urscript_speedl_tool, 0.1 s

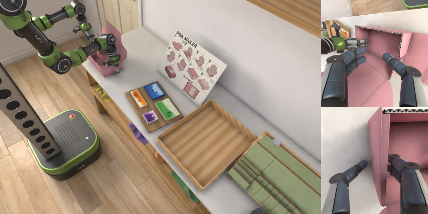R -279 1062 1101, -16 97 18, -62 -24 74, 28, tips 0 -23 146, 12 22 147, -12 22 147. L -421 957 1238, 43 69 -58, -41 72 56, 34, tips 0 26 146, 12 -25 146, -12 -25 146. Base. Camera 1089, 3 80 60, 100 -4 0

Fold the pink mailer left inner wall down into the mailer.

speedl(in_tool([0.000, 0.000, 0.000, 0.00, 0.00, 0.00]), a=5) # right
rq_move(198) # right
set_thumb([0.000, 0.000, 0.000]) # right
set_index([0.000, 0.000, 0.000]) # right
set_middle([0.000, 0.000, 0.000]) # right
speedl(in_tool([-0.031, 0.175, -0.126, 0.11, 0.00, 0.01]), a=5) # left
rq_move(185) # left
set_thumb([0.000, 0.000, 0.000]) # left
set_index([0.000, 0.000, 0.000]) # left
set_middle([0.000, 0.000, 0.000]) # left
set_base([0.000, 0.000, 0.00])
